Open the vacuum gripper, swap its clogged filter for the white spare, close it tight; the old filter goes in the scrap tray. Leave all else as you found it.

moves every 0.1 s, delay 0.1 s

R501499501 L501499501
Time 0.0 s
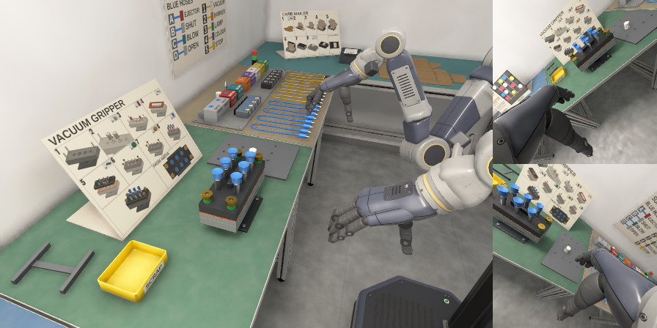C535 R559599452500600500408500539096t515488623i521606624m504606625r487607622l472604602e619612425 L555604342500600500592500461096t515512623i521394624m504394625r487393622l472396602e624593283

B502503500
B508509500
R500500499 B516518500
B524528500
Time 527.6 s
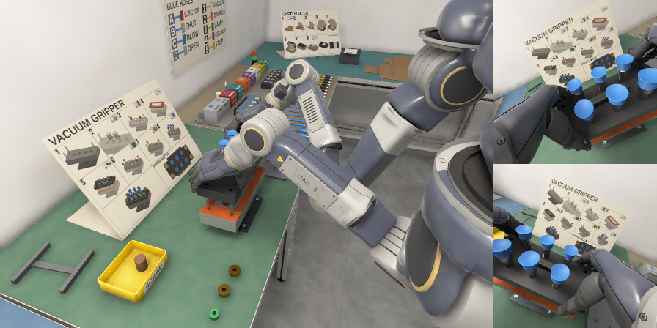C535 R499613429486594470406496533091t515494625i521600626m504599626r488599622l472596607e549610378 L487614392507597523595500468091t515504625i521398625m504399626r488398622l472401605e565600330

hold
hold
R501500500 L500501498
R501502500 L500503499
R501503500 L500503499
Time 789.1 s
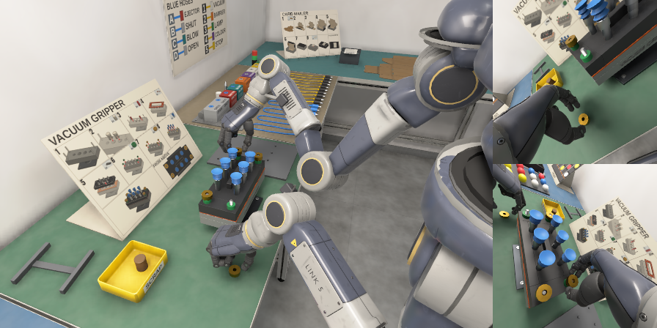C535 R494619437500600500409500458024t515527624i524565626m506567625r491540566l479539560e545605393 L494643359500600500592500461036t516479624i524428626m506427625r490460566l479461560e551620282

Rt500503500i500499499m500496500
Rt500499500i500500499m500495500
R501500499500511500500t501506499i499495499m500498499r500500499l500500499e501503490
R501500499500532500500t501513497i499491498m500496498r500500497l500500497
R501500499500547500500
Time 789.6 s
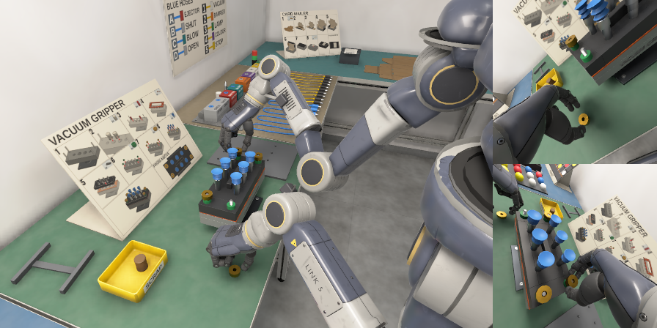C535 R494619437500600500407500464021t515527624i524563625m506563626r491540566l479539559e545606391 L494643359500600500592500461036t516479624i524428626m506427625r490460566l479461560e551620282

R501500499501551500500t503514496m500495498r499500497l500500497
R501500499501551499500t504515495i498491497m500494497r499500497
R501500499500551500500t504516495i498490497m500493497r500500497l501501498e513506474
R500500499500551500500t504518494i497488496m500492496r500500497l501501498
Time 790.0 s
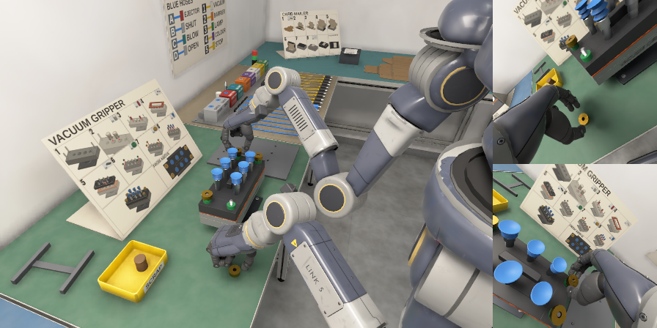C535 R494619437501600500407500537019t513530624i525563625m506564625r490540562l479540556e553612378 L494642359500600500592500461036t516479624i524428626m506427625r490460566l479461560e551620282

R501500499500551499500r500501497l500501498
R501500499501539500500t504518495m499492497l500500498
R501499499501519500500r500501498l500500498
R501499499
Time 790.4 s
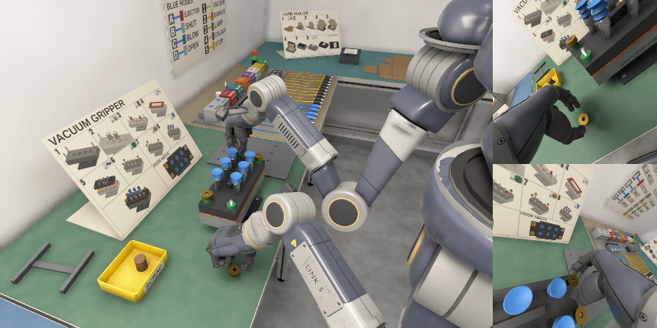C535 R494619437500600500454500589018t514530624i524563625m506563624r490541559l479541553e554612370 L494643359500600500592500461036t516479624i524428626m506427625r490460566l479461560e551620282

Rt504512497i499491498m500495499r500501498l500501499
Rm500496498l500501499
Rr500501499
Rt502509498i498493498m500496499
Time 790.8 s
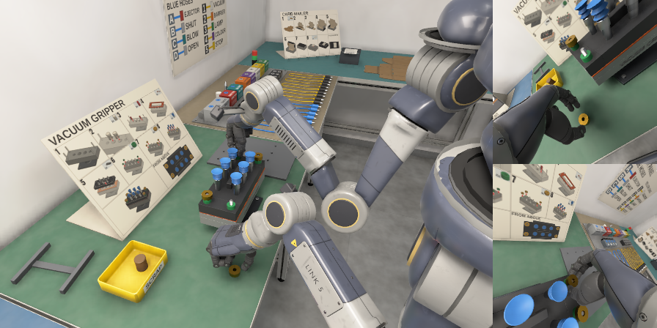C535 R494619437500600500458500591019t515529624i525563626m506563625r490542556l478541551e553611370 L494642359500600500592500461036t516479624i524428626m506427625r490460566l479461560e551620282

Rt501503499i499498499m500499500
Rt500499500i500501500m500501500r500499500
Rt500498500i500502500m500502500
Rt500497500i500503500m500503500
Rt500496500i500504500m500504500
Rt500495500i500508499m500507500r500499502l500499501
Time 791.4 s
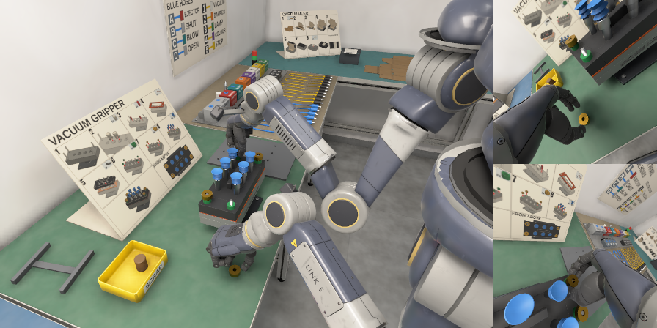C535 R494619437500600500458500591025t515526624i524566626m506566625r490541556l478542551e553611370 L494643359500600500592500461036t516479624i524428626m506427625r490460566l479461560e551620282

Ri499506499m500505500r500499506l500498505
Ri499503500r500499505l500499504
Rl500499503
R501500499500496500500r500500502l501498503
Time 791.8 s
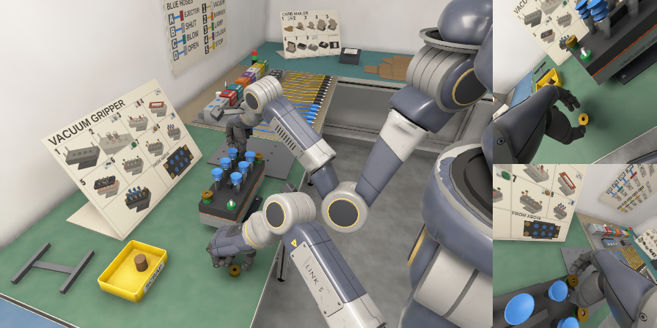C535 R494619437500600500458500591035t514522624i524573626m506572625r491540561l478540555e553611370 L494643359500600500592500461036t516479624i524428626m506427625r490460566l479461560e551620282

R501500499500478500500r500500502l501499503
R501499500500459500500r500500502
R501499500500451500500r500500502l500500501
R501499500500449500500r500500502l500500501
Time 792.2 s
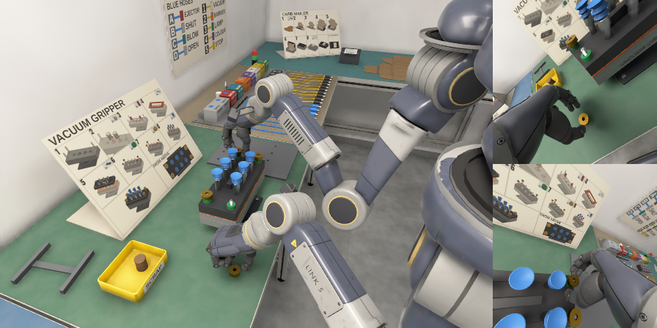C535 R494619436501600500424501565035t514522624i523572626m506572625r491540564l479539558e555613373 L494642359500600500592500461036t516479624i524428626m506427625r490460566l479461560e551620282

R501498500500448501500l500500501e482491523
R500498500500448501500
R500499500500449501500
R501499500499453501500
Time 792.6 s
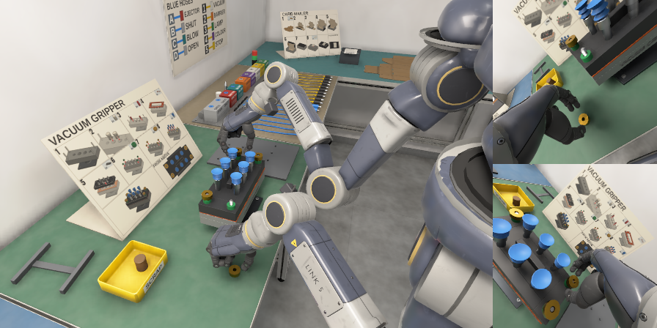C535 R494619436501600501400501492035t514522624i523572626m506572625r491540565l479539559e549609383 L494643359500600500592500461036t516479624i524428626m506427625r490460566l479461560e551620282

R502498500499471501500
R502498500500490500500
hold
hold
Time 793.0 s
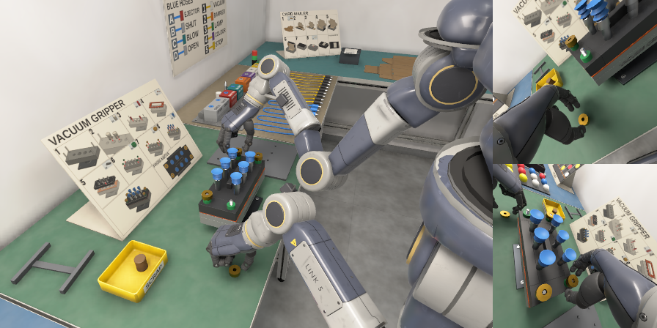C535 R494619437500600500410500457035t514522624i523572626m506572625r491540565l479539559e544605392 L494643359500600500592500461036t516479624i524428626m506427625r490460566l479461560e551620282

Rt501504500i500494499m500496500
Rm500495500
Rt500504500i500494500m500495500
Rt500503500i500496500m500495500
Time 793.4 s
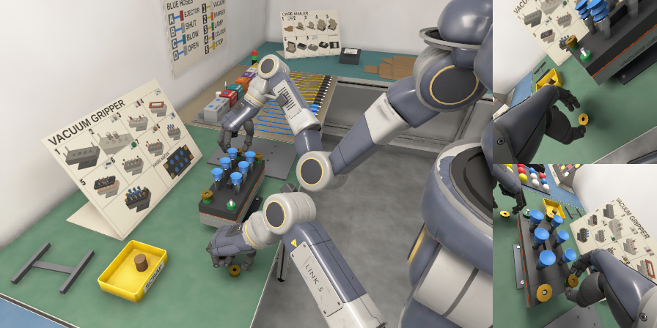C535 R494619437500600500409500458027t515525624i523567625m506568625r491540565l479539559e544605393 L494642359500600500592500461036t516479624i524428626m506427625r490460566l479461560e551620282

Rt500503500i500496500m500495500
Rt500503500i500495500m500495500
R500499499500504500500t500499500i501500500m501500500
R500500499500522500500t501507498i500497499m500497498
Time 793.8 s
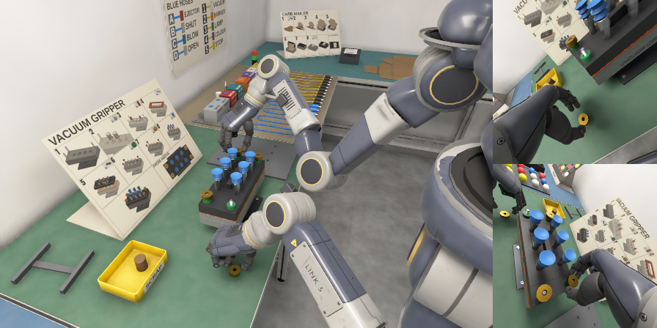C535 R494619437500600500409500458022t515527624i524564626m506564626r491540565l479539559e544605392 L494643359500600500592500461036t516479624i524428626m506427625r490460566l479461560e551620282

R501500499500541500500t501515496i499494498m500494497r500500497l500501498e514513470
R501499498501549500500t502520494i498491497m499491496l501500497
R501499498501551500500r500500497l501501497
R500500498500551500500t504518495i498490497m500490497r500500497l501501498
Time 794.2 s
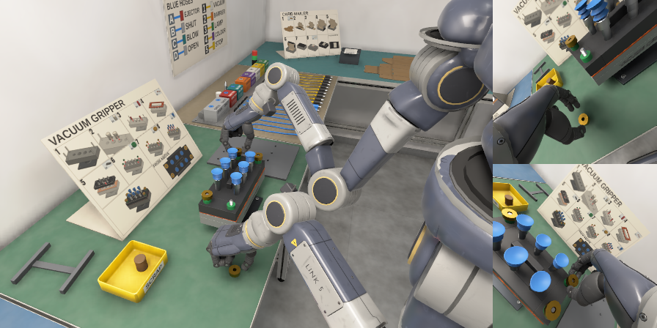C535 R494619437501600500402501518019t513530624i524563625m506563625r491540563l479539557e550610382 L494642359500600500592500461036t516479624i524428626m506427625r490460566l479461560e551619282

R500500499500551500500l500500498
R500500499501551500500r500500497l500500498e502500478
R500500498501548500500l500500498
R500499498501530500500r499501497l500501498
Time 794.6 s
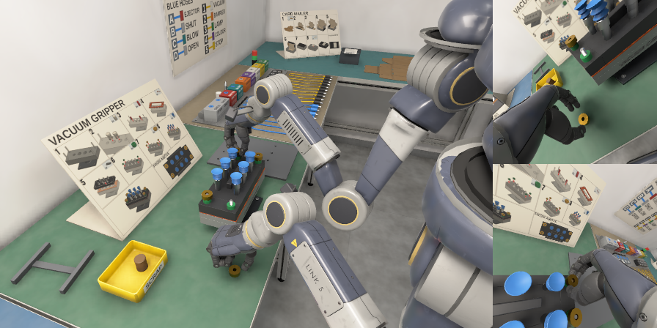C535 R494619437500600500442500582018t514530624i523563625m506562625r491540560l479540554e555612372 L494643359500600500592500461036t516479624i524428626m506427625r490460566l479461560e551620282

hold
hold
R500500499500500500500r500501499l500501499
hold
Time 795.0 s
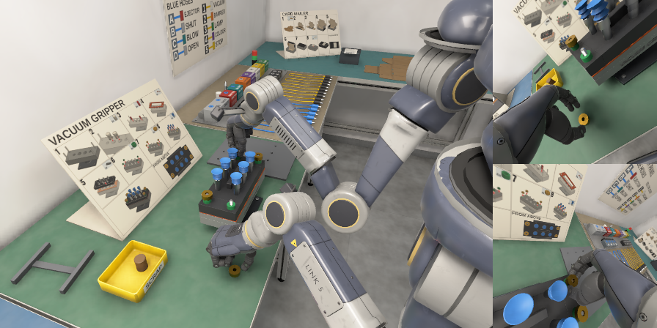C535 R494619437500600500457500591018t514529624i523563625m506562625r490541557l479541552e553611369 L494642359500600500592500461036t516479624i524428626m506427625r490460566l479461560e551620282

Rt503514496i499493498m500493497
Rt501505499i500498499m500498499
Rt500499500i500501500m500501500r500499501l500499501
Rt500498500i500502500m500502500
Rt500497500i500503500m500503500
Rt500496500i500504500m500504500
R501499499t501494500i500506500m500509500r500500503l500500502
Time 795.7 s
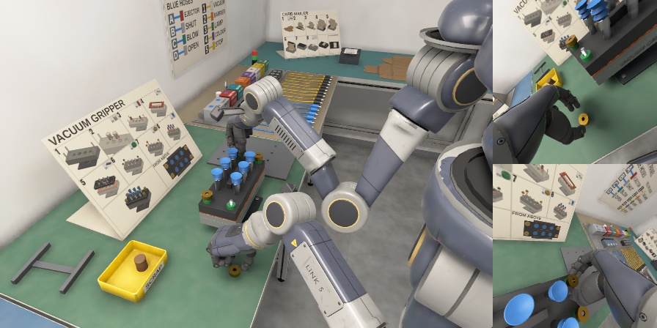C535 R494619437500600500458500591024t514527624i524565625m506565625r490540558l478541553e553611369 L494643359500600500592500461036t516479624i524428626m506427625r490460566l479461560e551620282

Rt501496500i500505500m500506500r500500504l500500503
Rr500499504l500500503
Rr500500502l500500503
R501499500500497500500r500500502
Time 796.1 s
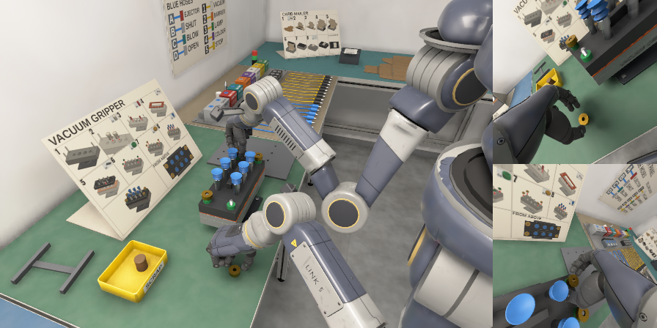C535 R494619437500600500458500591035t515522624i524571625m506572625r490540562l478540555e553611369 L494642359500600500592500461036t516479624i524428626m506427625r490460566l479461560e551620282

R501500500500479500500r500501504l501499503
R501500499500459500500r500500503
R501498500500450500500
R501498500500449500500
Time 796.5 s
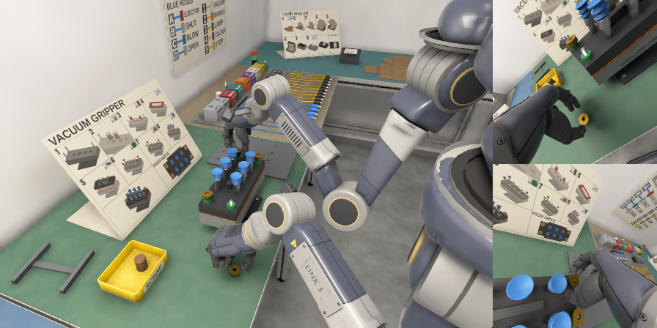C535 R494620436501600500431500573036t515521624i524572625m506572625r490540565l479540559e555613372 L494643359500600500592500461036t516479624i524428626m506427625r490460566l479461560e551620282

R500499500500448501500
R500499500500448501500e478487528
R500498500499449501500
R501498499499452501500
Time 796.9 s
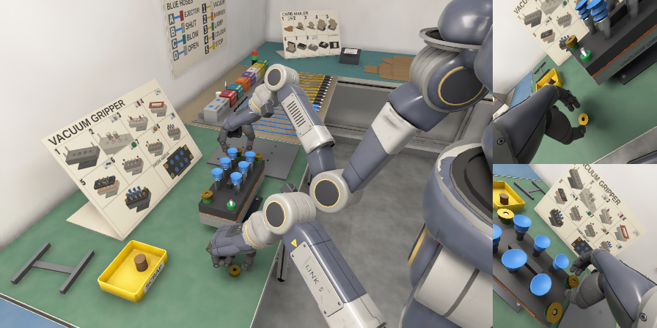C535 R494620436501600501400501502036t515521624i524572625m506572625r490540566l479539559e549610383 L494642359500600500592500461036t516479624i524428626m506427625r490460566l479461560e551620282

R502498500500470501500
hold
hold
hold
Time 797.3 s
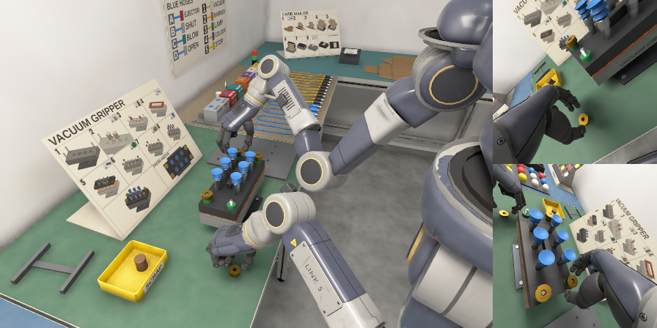C535 R494619437499600500410500457036t515521624i524572625m506572625r490540566l479539559e544605392 L494643359500600500592500461036t516479624i524428626m506427625r490460566l479461560e551620282

hold
hold
Rt500504500i500496500m500495500
hold
Rt500504500i500496500m500495500
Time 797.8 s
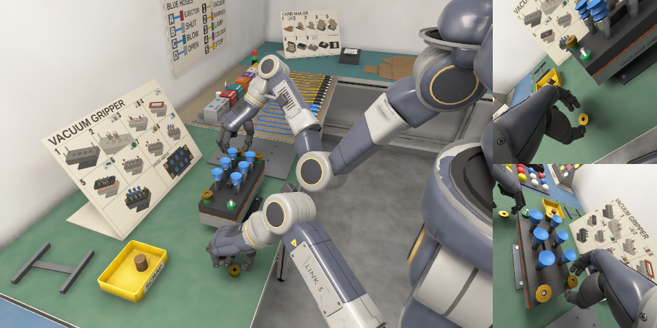C535 R494619437499600500409500458034t515522624i524571625m506571625r490540566l479539559e544605392 L494643359500600500592500461036t516479624i524428626m506427625r490460566l479461560e551620282

Rt500503500i500496500m500494500
Rt500503500i500496500m500495500
Rt500499500i500495500m500494500
Ri500495500m500494500
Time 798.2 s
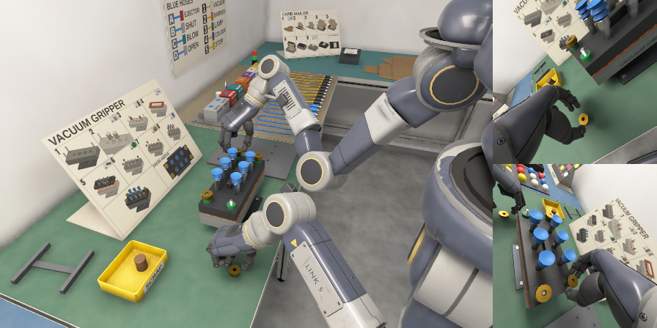C535 R494619437499600500409500458024t515526624i524565625m506564626r490540566l479539559e544605392 L494642359500600500592500461036t516479624i524428626m506427625r490460566l479461560e551620282

Ri500495500m500500499
R501500499500511499500t500503500i500499500m500497499
R501500499500532499500t501511498i499496498m500494497r500501498l500500499
R501499499500547500500t502515497i499494498m499491497r500500497l500500497e517514467
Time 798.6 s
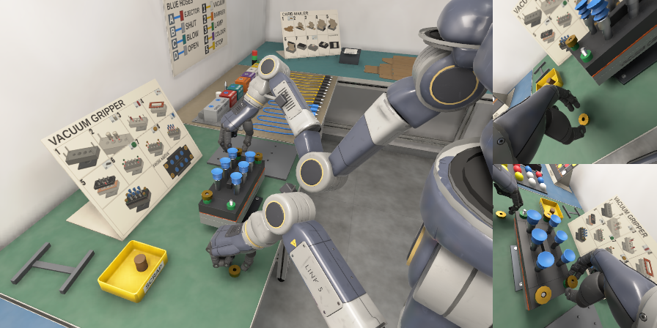C535 R494619437500600500407500464022t515525624i524561626m507562626r490540566l479539559e545606391 L494643359500600500592500461036t516479624i524428626m506427625r490460566l479461560e551620282

R502499499500551500500t502515496i499494498r500500497
R501500499501551500500t502516496i499493498m499490496r500500497l501501497
R501500499501551500500t503517495i498492497m500488495r500500497
R501500499500551500500t503517495r500500497l501501498
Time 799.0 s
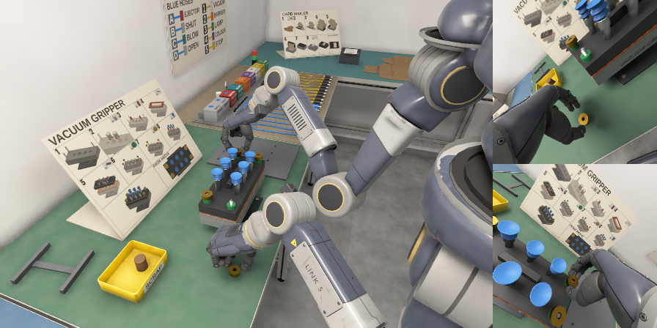C535 R494619437500600500411500546019t514528624i524561625m506562626r490540562l479540556e555612375 L494643359500600500592500461036t516479624i524428626m506427625r490460566l479461560e551619282

R501500498500551500500r500500497l500500498e496497479
R501499498501540500500l500500498
R501499498501519499500t502517495i499491497m499488494r500501498l500500498
hold
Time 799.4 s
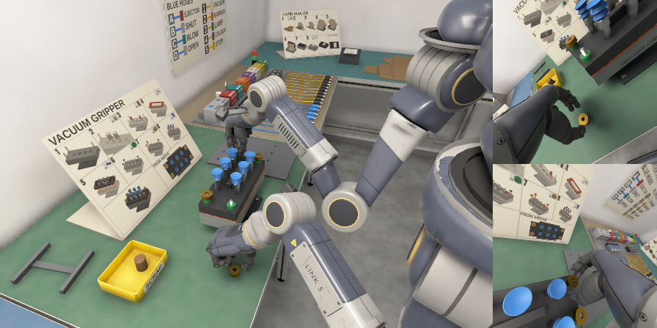C535 R493619437499600500454499589018t515528624i524561625m507562626r490540559l479540553e553611369 L494643359500600500592500461036t516479624i524428626m506427625r490460566l479461560e551620282

hold
Rt501513496i498494498m499491496r500501499l500501499
Rt500504499i499498499m500497499r499500500l500501500
Rt500499500i500501500m500501500r500499500l500500501
Rt500498500i500502500m500502500l500499501
Rt500497500i500503500m500502500
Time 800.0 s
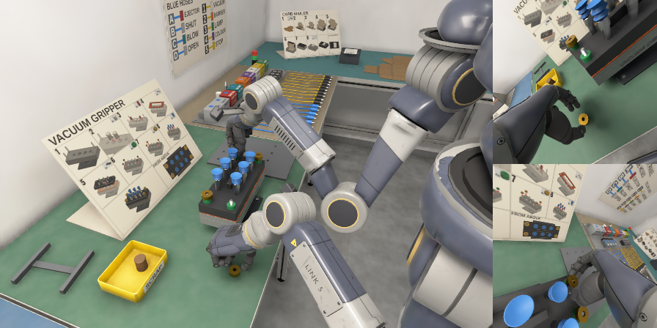C535 R494619437500600501458500591022t515527624i524563625m507564626r490540558l478541553e553611369 L494642359500600500592500461036t516479624i524428626m506427625r490460566l479461560e551620282

Rt500496500i500503500m500503500
Rt500495500i500508500m500509499r500500503l500500502
Rt500497500m500507499r500499504l500500503
Rl500499503
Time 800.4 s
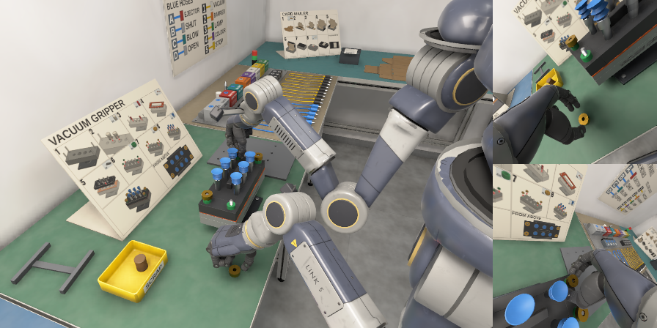C535 R494619437500600500458500591033t515522624i524569625m507571625r491540559l478540554e553611369 L494642359500600500592500461036t516479624i524428626m506427625r490460566l479461560e551620282

Rr499501504l500500502
R501500499500496500500m500499500r499501504l500500502
R501500499500478500500
R501500500499459500500r500500502l500500502
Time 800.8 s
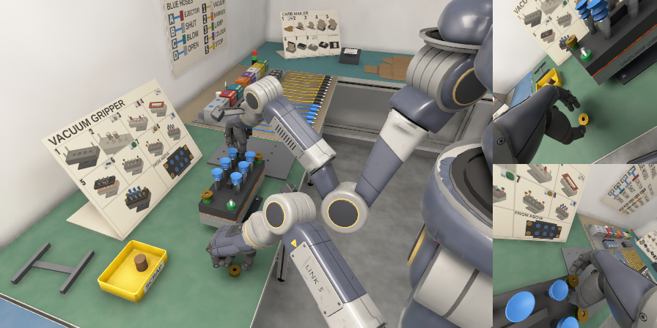C535 R493619436501600500451500587036t514522624i524572625m507572625r490540564l478540557e553611369 L494643359500600500592500461036t516479624i524428626m506427625r490460566l479461560e551620282

R501499501500451500500
R501499500500449501500l501500501
R500499499499448501500
R500498500500448501500l501499501
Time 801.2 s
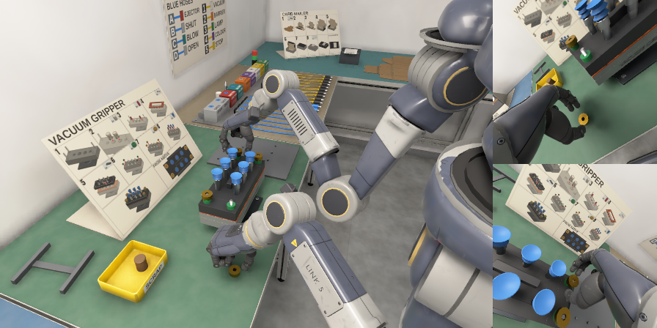C535 R494620436501600500405501532036t514522624i524572625m507572625r490540566l478540559e553612377 L494642359500600500592500461036t516479624i524428626m506427625r490460566l479461560e551620282

R501498500500449501500e477484531
R501499499500453501500
R501498499499471501500
R502498500499490500500
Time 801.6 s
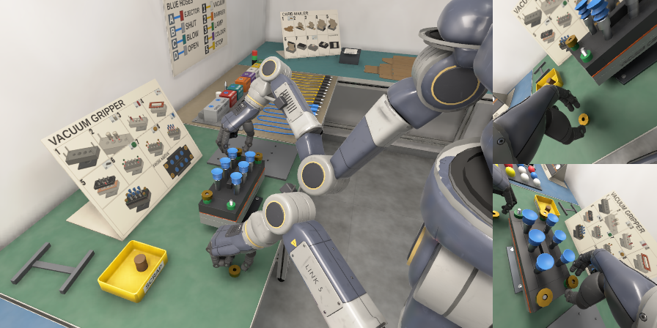C535 R494619437500600501408500461036t514522624i524572625m507572625r490540566l479539559e545606390 L494643359500600500592500461036t516479624i524428626m506427625r490460566l479461560e551620282

R501499499500498500500
hold
Rt501503500i500496500m500496500
Rt501504500i500495500m500495500
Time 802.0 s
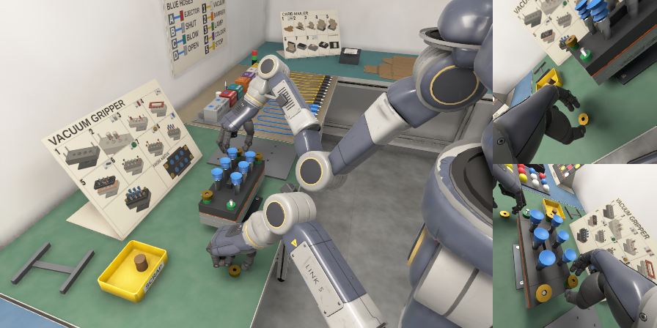C535 R494619437500600500410500457035t514522624i524572625m507572625r490540566l479539559e544605392 L494642359500600500592500461036t516479624i524428626m506427625r490460566l479461560e551620282

Ri500495500m500495500
Rt500503500i500495500m500495500
Rt500503500i500495500m500495500
Ri500495500m500495500
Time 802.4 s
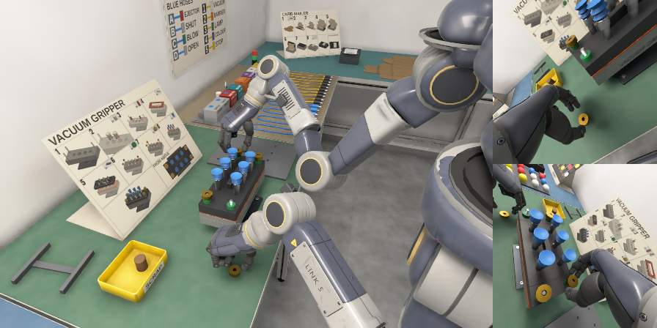C535 R494619437500600500409500458024t515526624i524565625m507565625r490540566l479539559e544605392 L494643359500600500592500461036t516479624i524428626m506427625r490460566l479461560e551620282

Rt500498500i500495500m500495500
Ri500495500m499500500
Rt500504500i499499500m499498499
Rt501513497i498496498m499494497r500500498l500500498
Rt501515496i498494497m500493497r500500497
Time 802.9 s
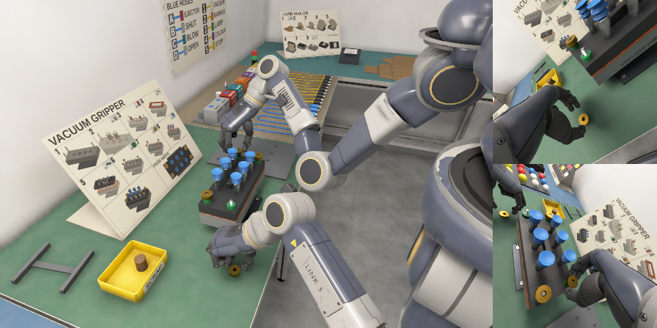C535 R494619436500600500409500458021t515526624i524561626m506562625r490540566l479539559e544605392 L494643359500600500592500461036t516479624i524428626m506427625r490460566l479461560e551620282

Rr500500497l501500497
R501499500500504500500t500512497i499492498m500492497r500500497
R501499499500522500500r500500497l501501498
R501499499500541500500t500513497r500500497l500500498
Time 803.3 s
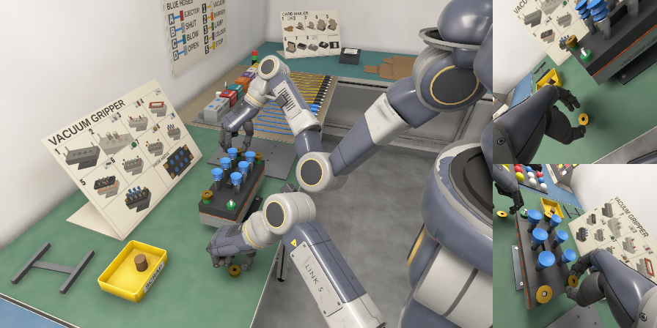C535 R494619437500600500407500464019t515528624i524561625m506562625r490540562l479539556e544605392 L494643359500600500592500461036t516479624i524428626m506427625r490460566l479461560e551620282

R501499499501549500500t501513497i499493498r500500497l500500498
R501499500501551500500t502515496m500491496l500500498e519511468
R501500500500551500500t503517496i499492497m499490496r500501497l500501498
R501500499500551500500t503518495i498491497m499489496l500501498
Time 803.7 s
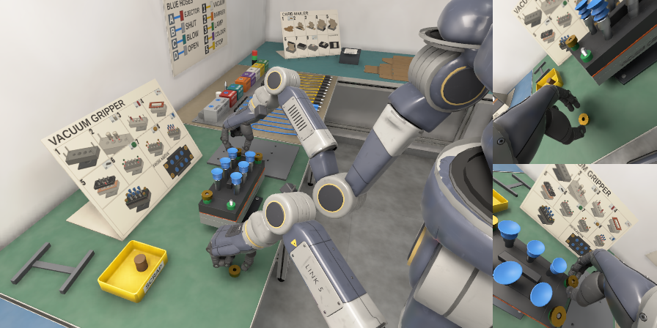C535 R494619437500600500407500537018t514528624i524560625m507562625r490540559l479540553e552611379 L494642359500600500592500461036t516479624i524428626m506427625r490460566l479461560e551620282

R501500499500551499500
R501500499500548499500m500488495r500501499l500501499
R501499499501530500500
hold
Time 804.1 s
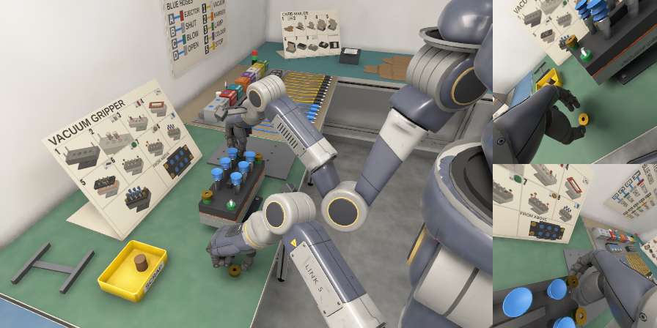C535 R493619437500600500455500589018t515529624i523561625m506562626r490541557l478541551e554611370 L494643359500600500592500461036t516479624i524428626m506427625r490460566l479461560e551619282

Rt502515496i499492497m499490496r499501499
Rt502512497i499493498m499491497
Rt501510497i499495498m499493497
Rt500503499i499498499m500498499r501500500
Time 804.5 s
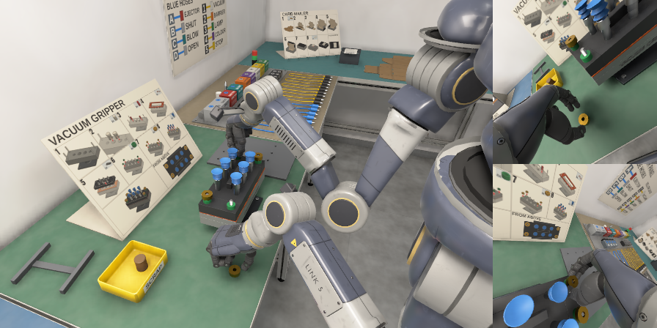C535 R493619437500600501457499590018t515528624i524561625m506562626r490542556l478541551e553611370 L494642359500600500592500461036t516479624i524428626m506427625r490460566l479461560e551619282

Rt500499500i500501500m501501500
Rt500498500i500502500m501502500
Rt500497500i500503500m500503500
Rt500496500i500504500m500504500
Rt500495500i500509500m500508499r499499504l500499504
Rt500497500l500499503
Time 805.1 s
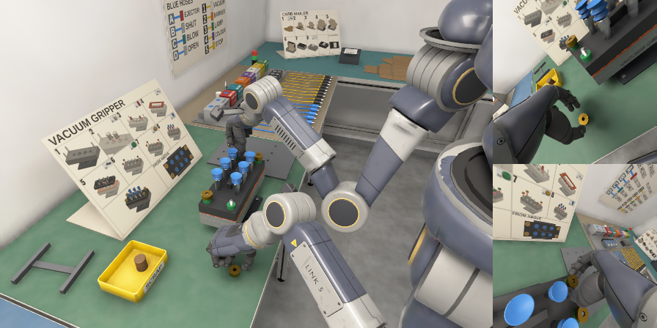C535 R493619437500600500457500590026t515524624i524565625m506566626r491542556l478541551e553611370 L494642359500600500592500461036t516479624i524428626m506427625r490460566l479461560e551619282

Rm500503500r500499507l501498506
Ri500501500
R501500499500497500500r500500504l501499504
R501500499500479500500l500500502
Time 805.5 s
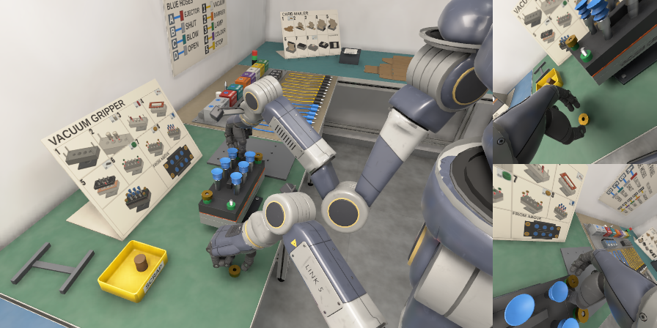C535 R493619437500600500457500590036t515522624i524572625m507572625r490540563l479539557e553611370 L494643359500600500592500461036t516479624i524428626m506427625r490460566l479461560e551619282

R501500500500459500500r500500502
R502499501500451500500e497501516
R502499500500449500500
R500498499500448501500
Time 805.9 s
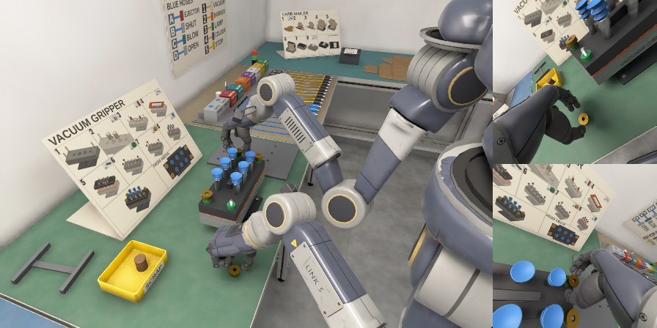C535 R494620437501600500419501558036t515521624i524572625m507572626r490541566l479539559e554612374 L494642359500600500592500461036t516479624i524428626m506427625r490460566l479461560e551620282

R500499500499448501500
R501499500499449501500
R501498500500452501500e480483531
R501498500500470501500
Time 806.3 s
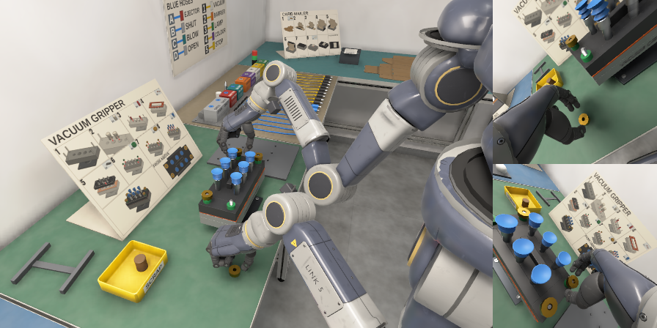C535 R494620436500600500401500483036t515521624i524572625m507572626r490541566l479539559e547608387 L494643359500600500592500461036t516479624i524428626m506427625r490460566l479461560e551620282

hold
hold
hold
hold
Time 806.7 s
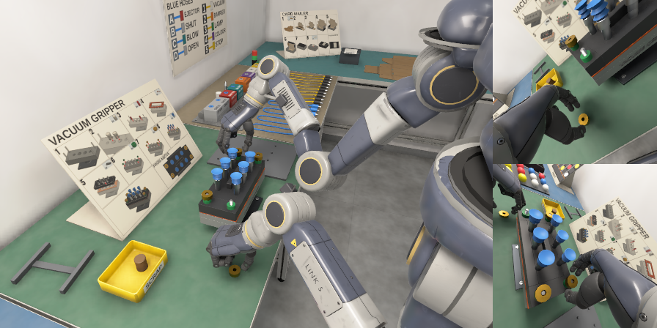C535 R494619437499600500409499458036t515521624i524572625m507572626r490541566l479539559e543605392 L494643359500600500592500461036t516479624i524428626m506427625r490460566l479461560e551620282

hold
Rt500504500i500495500m500494500
hold
Rt500504500i500495500m500494500
Rt500504500i500495500m500494500
